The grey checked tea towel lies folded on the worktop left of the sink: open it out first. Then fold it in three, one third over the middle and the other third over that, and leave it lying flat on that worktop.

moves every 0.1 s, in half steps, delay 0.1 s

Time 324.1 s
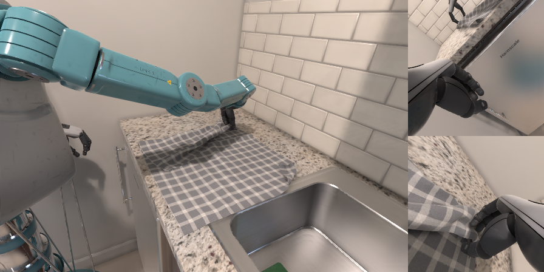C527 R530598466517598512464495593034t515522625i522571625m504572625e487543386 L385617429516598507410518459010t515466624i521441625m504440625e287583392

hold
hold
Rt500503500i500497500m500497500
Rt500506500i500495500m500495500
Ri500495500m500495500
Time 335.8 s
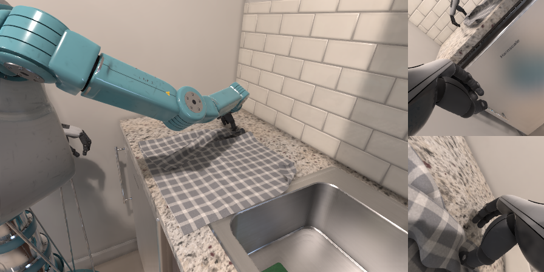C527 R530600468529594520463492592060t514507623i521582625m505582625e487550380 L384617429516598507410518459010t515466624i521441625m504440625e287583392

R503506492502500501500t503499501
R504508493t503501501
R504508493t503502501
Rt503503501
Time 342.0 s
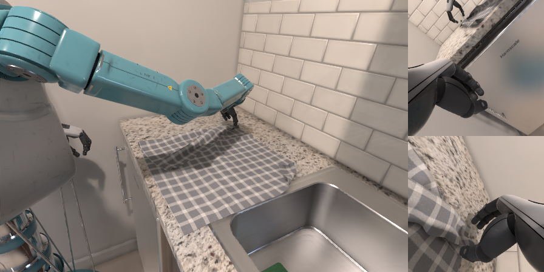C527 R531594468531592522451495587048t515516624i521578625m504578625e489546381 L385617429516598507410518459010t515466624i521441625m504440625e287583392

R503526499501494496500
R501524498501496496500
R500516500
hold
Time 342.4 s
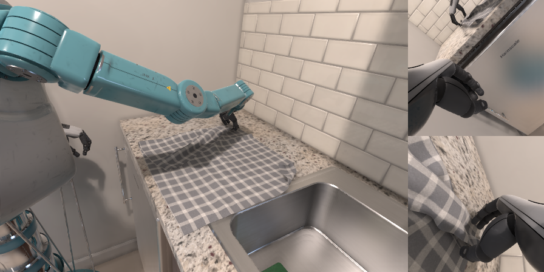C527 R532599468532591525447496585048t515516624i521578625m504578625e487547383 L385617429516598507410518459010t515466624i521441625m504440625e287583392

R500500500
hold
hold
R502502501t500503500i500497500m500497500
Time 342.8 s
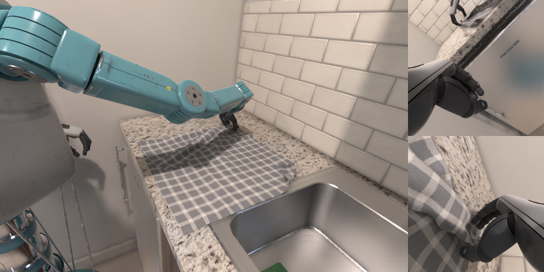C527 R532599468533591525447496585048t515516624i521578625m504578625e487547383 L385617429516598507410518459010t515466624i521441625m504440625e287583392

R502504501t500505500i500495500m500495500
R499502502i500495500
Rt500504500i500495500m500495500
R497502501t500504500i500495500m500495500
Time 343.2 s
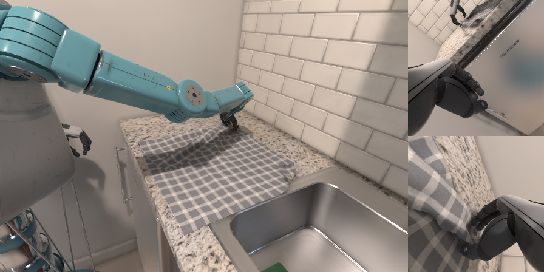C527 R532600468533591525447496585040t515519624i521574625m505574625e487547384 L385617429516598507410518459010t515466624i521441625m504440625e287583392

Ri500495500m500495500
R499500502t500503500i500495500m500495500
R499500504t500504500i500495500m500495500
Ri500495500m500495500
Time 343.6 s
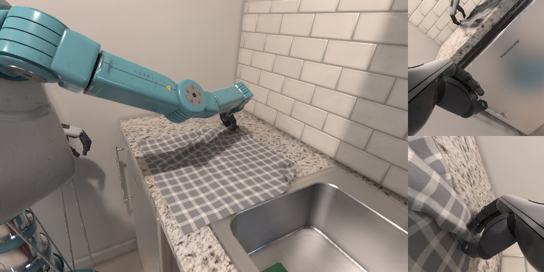C527 R532600469533591525447496585029t515523624i521567625m505567625e487547384 L385617429516598507410518459010t515466624i521441625m504440625e287583392

Rt500504500i500494500m500495500
Rt500504500i500494500m500495500
Rt500504500i500494500m500495500
Rt500504500i500494500m500495500
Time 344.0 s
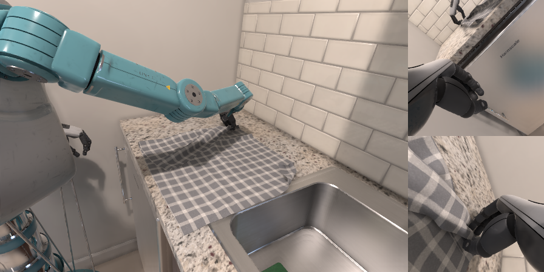C527 R531600469533591525447496585018t515528624i521561626m505561625e487547384 L385617429516598507410518459010t515466624i521441625m504440625e287583392

Rt500504500i500494500m500495500
Rt500504500i500494500m500495500
R500500500t500505500i500493499m500495500
Rt500505500i500493499m499495500
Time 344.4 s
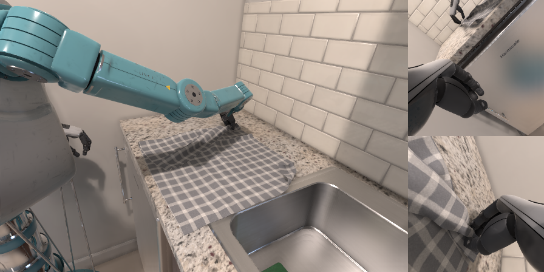C527 R531600469533591525447496585008t515532624i521554626m505555625e487547384 L385617429516598507410518459010t515466624i521441625m504440625e287583392

Rt500505500i500493499m499495500
Rt500506500m500495500
Rt500507500m500495500
Rt501508498i499496499m501497499
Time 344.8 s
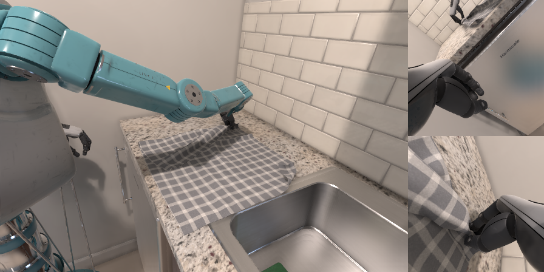C527 R531600469533591525447496585001t515534625i522550625m504550626e487547384 L385617429516598507410518459010t515466624i521441625m504440625e287583392

Rt502520493i498488495m501493496
Rt503531487i497480491m501489494
Rt504534484i496479489m501488493
hold
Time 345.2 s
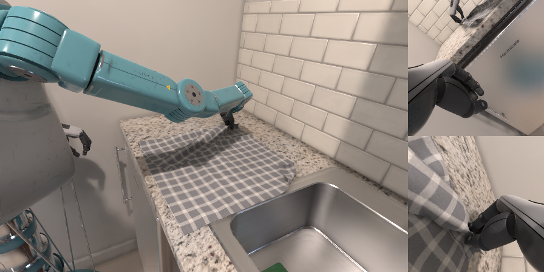C527 R531600469533591525447496585000t515536625i522549625m504549626e487547384 L385617429516598507410518459010t515466624i521441625m504440625e287583392

Ri497479489
hold
hold
R500494500
R501484496
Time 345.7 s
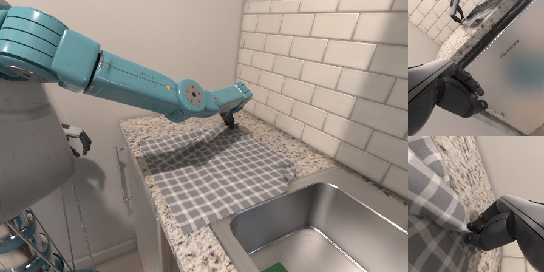C527 R531600469533591525447496585000t515536625i521549625m502548625e487547384 L385617429516598507410518459010t515466624i521441625m504440625e287583392

R506476489
R510472484501500503500
R513472479t504533485
R515476473503500505500
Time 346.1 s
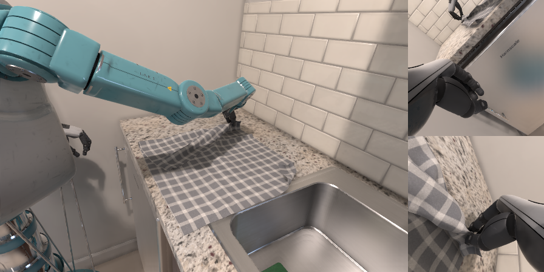C527 R533595467532591525447495585000t515537625i521549625m502547625e488547381 L385617429516598507410518459010t515466624i521441625m504440625e287583392

R515482473
R514484477501502503500
R509490486
hold
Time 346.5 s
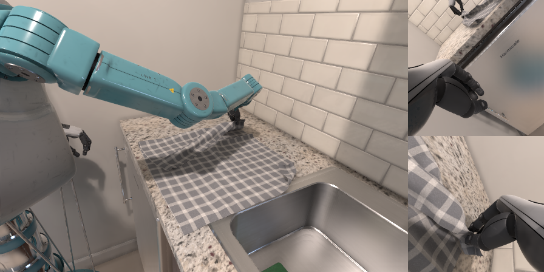C527 R536591461530592526448493585000t515537625i521549625m502547625e491547376 L385617429516598507410518459010t515466624i521441625m504440625e287583392

hold
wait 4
R504504493499502502500
R510508484499504504500
R515514475499506504500
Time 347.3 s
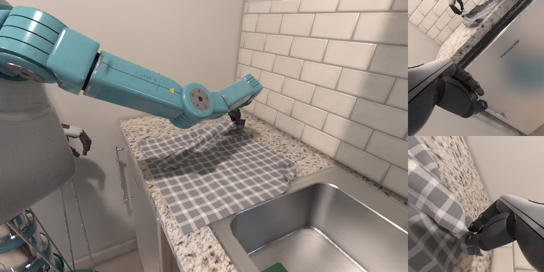C527 R536591461530592526448493585000t515537625i521549625m502547625e491547376 L385617429516598507410518459010t515466624i521441625m504440625e287583392

R515518475499506504500
R513522481499504504500
R508524488499504502500
R504524493
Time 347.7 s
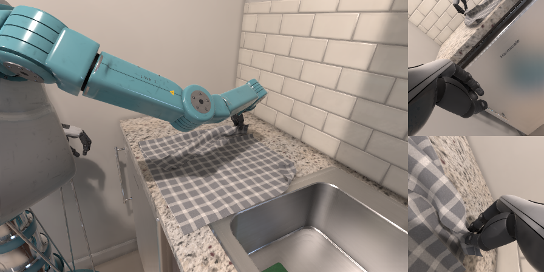C527 R539595456528593524452492587000t515537625i521549625m502547625e492547373 L385617429516598507410518459010t515466624i521441625m504440625e287583392

R502520494
R501514498
hold
hold
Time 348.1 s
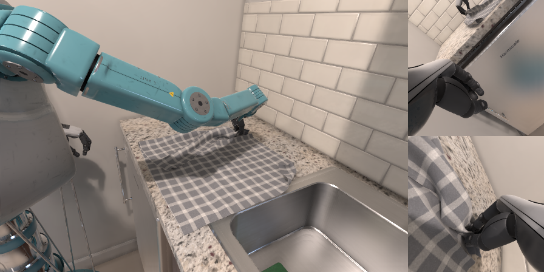C527 R540599455528593523453492588000t515537625i521549625m502547625e491549373 L385617429516598507410518459010t515466624i521441625m504440625e287583392

hold
hold
R500506500
R500508500
hold
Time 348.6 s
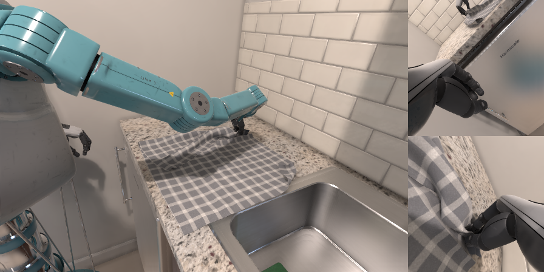C527 R539599455528593523453492588000t515536625i521549625m502547625e491549374 L385617429516598507410518459010t515466624i521441625m504440625e287583392

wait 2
R500502500
R499502504
R495502509
R494502513
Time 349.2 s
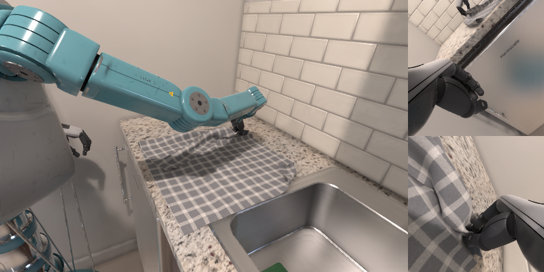C527 R539600455528593523453492588000t515536625i521549625m502547625e491549374 L385617429516598507410518459010t515466624i521441625m504440625e287583392

R493502515
R493502515
R491502514
R494502513
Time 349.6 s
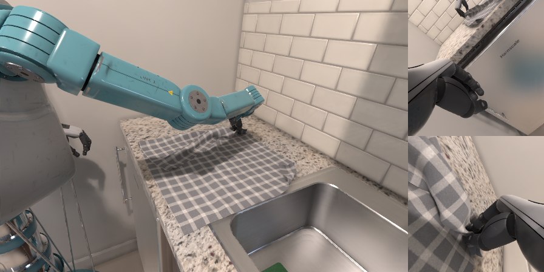C527 R538600458528593523453492588000t515536625i521549625m502547625e490548376 L385617429516598507410518459010t515466624i521441625m504440625e287583392

R494500511
hold
hold
hold
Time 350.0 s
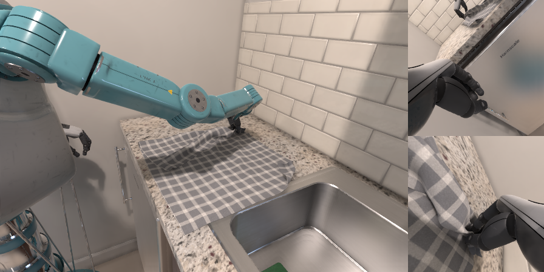C527 R537600460528593523453492588000t515536625i521549625m502547625e490548378 L385617429516598507410518459010t515466624i521441625m504440625e287583392

hold
R500502500498500499500t504530487i497482491m503492496
R503502499496500499500t502516494i499496498m502501498
R503500497494500498500t500499498i499509500m500511499
R502500494495500496500t500493499i499510499m500510498
R504498493493500496500t500491500i499515500m500515501
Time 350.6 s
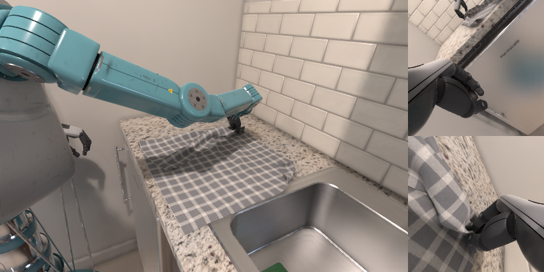C527 R537600459529593521453495588000t515537624i521552626m504552624e490547378 L384617429516598507410518459010t515466624i521441625m504440625e287583392

R504498493493500496500i500511500m500509501
R504498495493500496500t500497500i500505500m500505501
R502500494492500497500
R502498494494500498500t500501500i500499500
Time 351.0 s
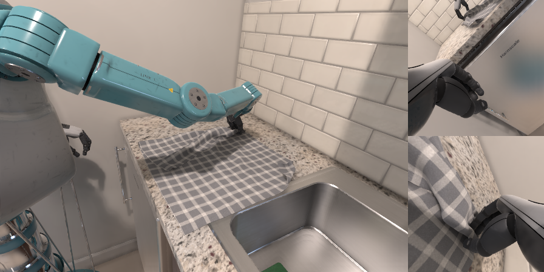C527 R538600458532593516452501588021t515529624i521565625m504565625e490547378 L385617429516598507410518459010t515466624i521441625m504440625e287583392

R501498496496498499500m500499500
hold
R500500500498500499500
hold
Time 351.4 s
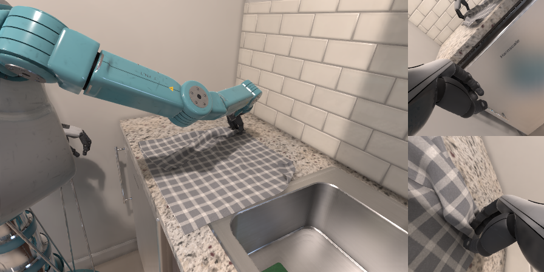C527 R538599457533593514452504588019t515530624i521564625m504564625e490546378 L385617429516598507410518459010t515466624i521441625m504440625e287583392

hold
R499498502502500501500t500502500i500499500m500498500
R500496506504500501500t500504500i500497500m500496500
R499496508504500501500m500496500
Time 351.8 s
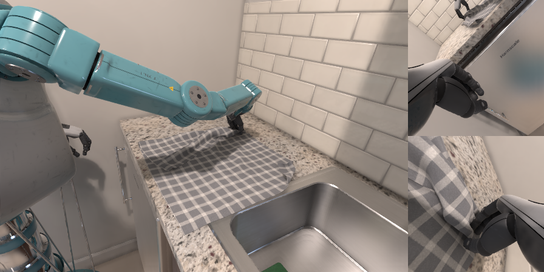C527 R538599457533593513452504588018t515530624i521564625m504563625e490546378 L385617429516598507410518459010t515466624i521441625m504440625e287583392

R497496508504500501500t500504500i500497500m500496500
R498496506t500504500i500497500m500496500
R499498504502500501500t500504500i500497500m500496500
R499498504502500501500t500504500i500496500m500495500
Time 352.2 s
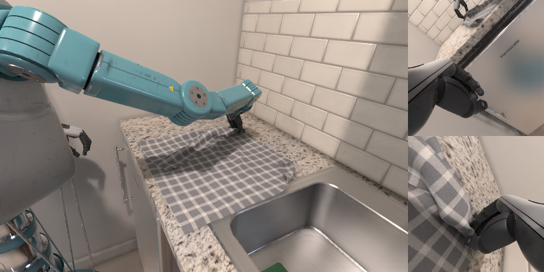C527 R538598459532593516452502588009t515535624i521560625m504558625e490546379 L385617429516598507410518459010t515466624i521441625m504440625e287583392

Rt500504500i500496500m500495500
R500500500t500504500i500496500m500495500
Rt500504500i500496500m500495500
Rt500505500i500495500m500494500
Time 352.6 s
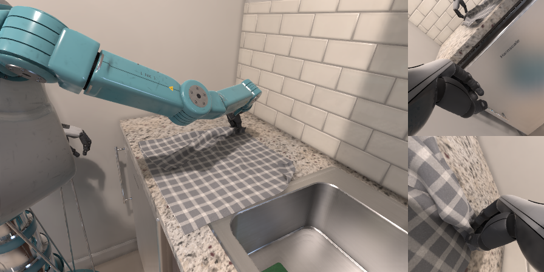C527 R538598459532593517452501588002t515539625i521556625m504553626e490546379 L385617429516598507410518459010t515466624i521441625m504440625e287583392

Rt500507499i500495500m500494499
Rt500503499i500494500
Ri500493498m500496498
Rt500511497m501495498
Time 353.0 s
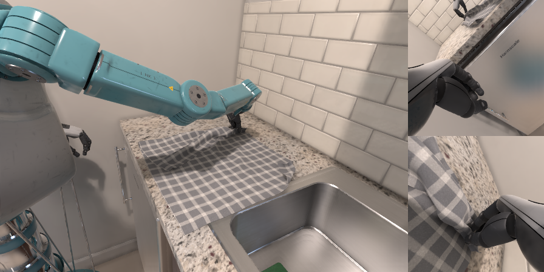C527 R538598459532593517452501588000t515537626i521554627m504551627e490546379 L385617429516598507410518459010t515466624i521441625m504440625e287583392

Rt502524492i499489495m501491496
Rt503535485i498484491m501488493
Rt504537483i498481490m501486492
Rt503537483
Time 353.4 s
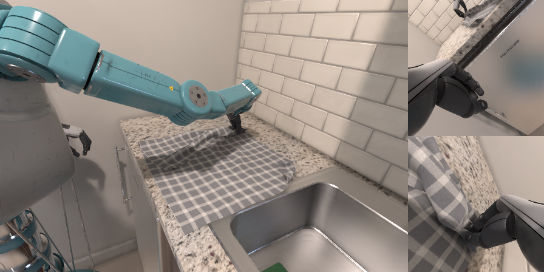C527 R538598459532593517452501588000t515536626i521550625m504550627e490546379 L385617429516598507410518459010t515466624i521441625m504440625e287583392

hold
hold
R500498500
R504490495503500503500
R506482489505500504500
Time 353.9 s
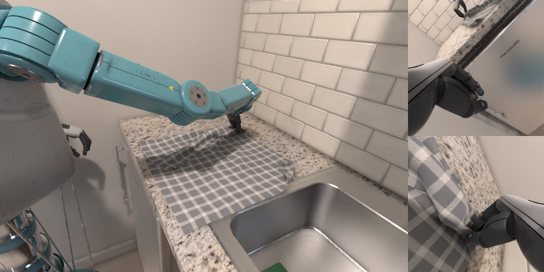C527 R538598459532593517452501588000t516539626i521552626m505550627e490546379 L385617429516598507410518459010t515466624i521441625m504440625e287583392

R511476480505500504500
R514476477504500501500
R515480475502500501500
R511486479
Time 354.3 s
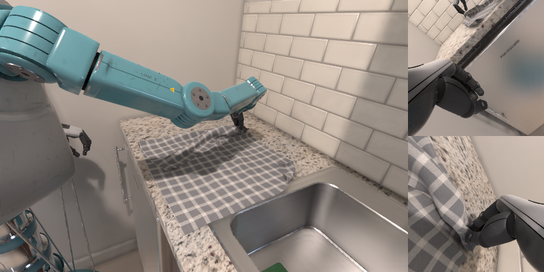C527 R540594456530593519452497588000t516539626i521552626m505550627e492546374 L385617429516598507410518459010t515466624i521441625m504440625e287583392

R507492485
hold
hold
hold
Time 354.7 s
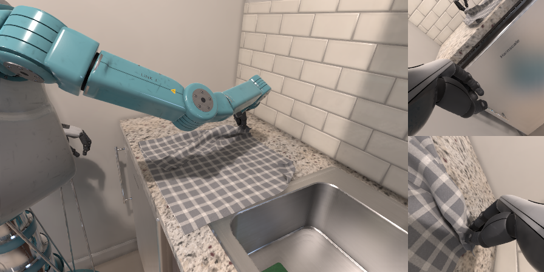C527 R541592453530593520452497588000t516539626i521552626m505550627e493546372 L385617429516598507410518459010t515466624i521441625m504440625e287583392

hold
R502510501
R503520499502500501500
R501526498
R501530498502500501500
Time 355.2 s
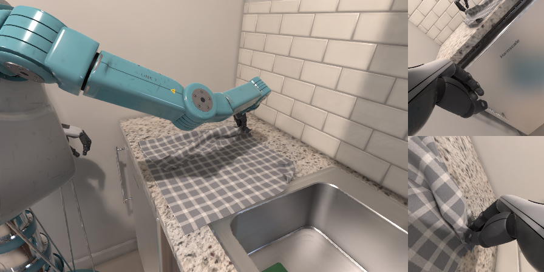C527 R542594453530593520452496588000t516539626i521552626m505550627e493546372 L385617429516598507410518459010t515466624i521441625m504440625e287583392

R501526498
R501522498
hold
hold
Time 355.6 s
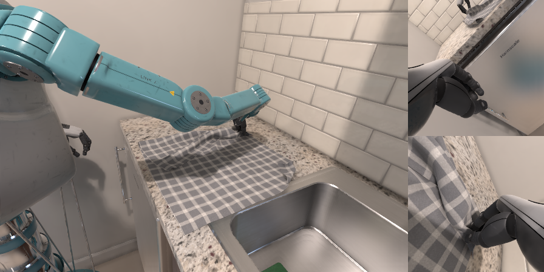C527 R542599452529593521452495588000t516539626i521552626m505550627e492548373 L384617429516598507410518459010t515466624i521441625m504440625e287583392

hold
R501508498
R499510496
R498512493
hold
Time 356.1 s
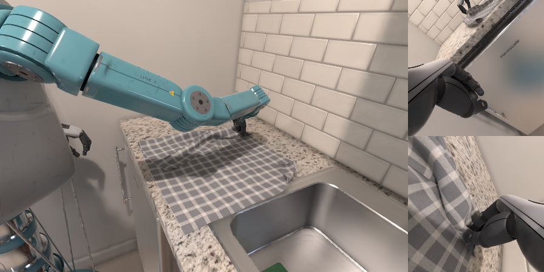C527 R542599452529593522452495588000t516539626i521552626m505550627e492548373 L384617429516598507410518459010t515466624i521441625m504440625e287583392

R499508496
R498506499
R496508505
R492506512
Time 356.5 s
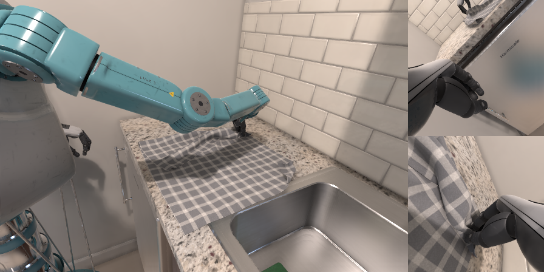C527 R541599452530593522452495588000t516539626i521552626m505550627e492548372 L384617429516598507410518459010t515466624i521441625m504440625e287583392

R490506516
R487504519
R487504519
R490504518
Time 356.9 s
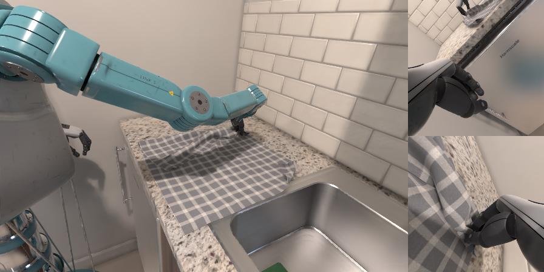C527 R540599454530593521452495588000t516539626i521552626m505550627e491548375 L384617429516598507410518459010t515466624i521441625m504440625e287583392

R492502516
R492502512
R493504508
R496504505
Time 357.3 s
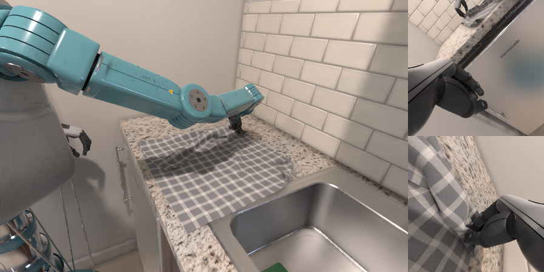C527 R538599458530593521452495588000t516539626i521552626m505550627e490548377 L384617429516598507410518459010t515466624i521441625m504440625e287583392

hold
hold
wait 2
R500500500498500499500
R499500502494500498500
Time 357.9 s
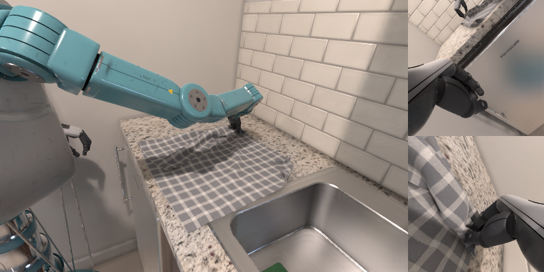C527 R538599459529593521452495588000t516539626i521552626m505550627e490548378 L384617429516598507410518459010t515466624i521441625m504440625e287583392

R499500502494500498500
R497500501494500498500
R500498500
hold
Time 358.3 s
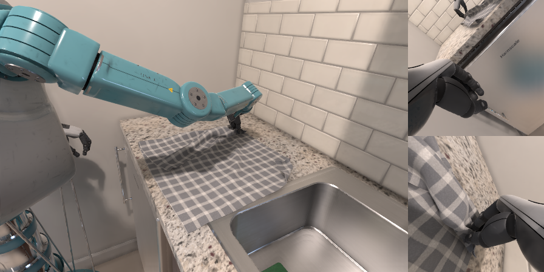C527 R537599459531593518452499588000t516539626i521552626m505550627e490547378 L384617429516598507410518459010t515466624i521441625m504440625e287583392

hold
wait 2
Rt503531486i498482492m500490494
Rt501513494i500497497m499503498
Rt499491498i499513499m500517499
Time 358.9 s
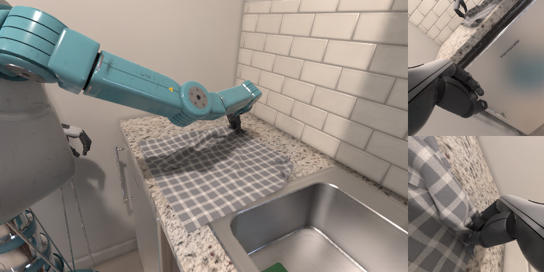C527 R538599459531593517452500588000t517539626i523552626m504549626e490547379 L385617429516598507410518459010t515466624i521441625m504440625e287583392

Rt498483499i499519500m501521500
Rt499479500i499519500m501518500
Rt500487500i500510500
Rt500496500m500503500
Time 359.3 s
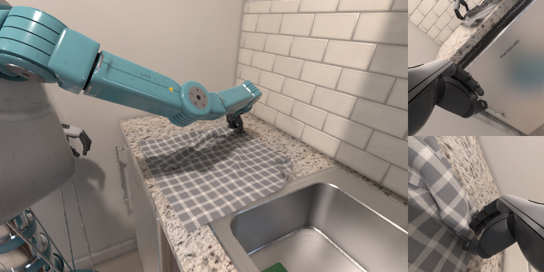C527 R538599459531593517452500588033t515523624i521571625m504570625e490547379 L385617429516598507410518459010t515466624i521441625m504440625e287583392

Ri500499500
hold
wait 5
R500494500
R501484498499502502500
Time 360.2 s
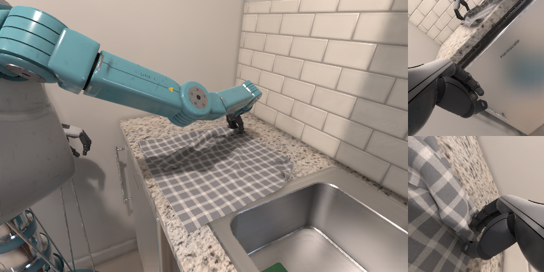C527 R538599459531593517452500588035t515522624i521571625m504572625e490547379 L385617429516598507410518459010t515466624i521441625m504440625e287583392

R501474496497504503500
R499466497496504505500
R491464495497508508500
R484466492499514510500
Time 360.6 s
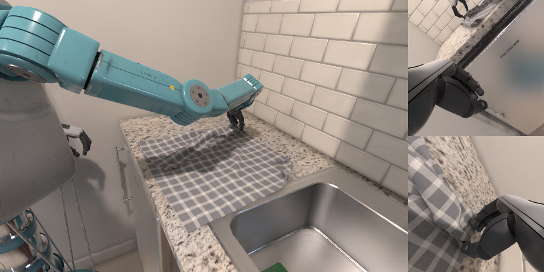C527 R537593458529595515455500589035t515522624i521571625m504571625e491545378 L385617429516598507410518459010t515466624i521441625m504440625e287583392

R476470490499516515500
R472472490499518515500
R475478492498516512500
R483484494499512510500
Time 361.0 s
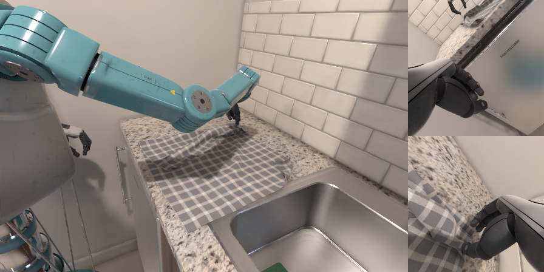C527 R532587456522597511466497594035t515522624i521571625m504571625e493547372 L385617429516598507410518459010t515466624i521441625m504440625e287583392

R491490497
R496496499499502502500
hold
hold
R504510501501494498500
